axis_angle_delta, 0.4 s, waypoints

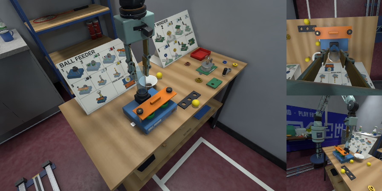R 856 161 234, 0 0 -100, -98 19 0, 47. Base. Camera 525 -276 626, 44 57 -70, 74 -67 -8

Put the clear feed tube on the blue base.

position: 0.0 0.1 -0.9; gripper: 3.8
base: 0.0 0.0 0.0
